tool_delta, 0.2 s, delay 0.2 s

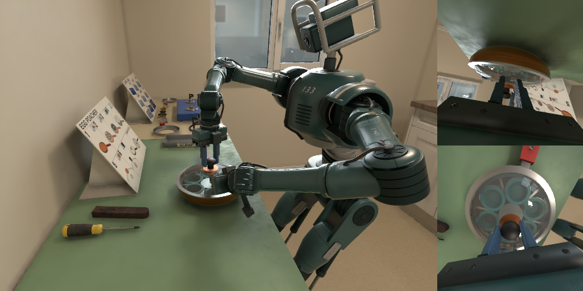R -29 397 817, 0 100 0, 81 0 59, 37. L 8 432 724, -29 53 80, -94 0 -34, 22. Base. Camera 514, 0 38 92, 100 0 0

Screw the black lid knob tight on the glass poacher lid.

R499499502500500603493 L505499502500501500500 B500500500
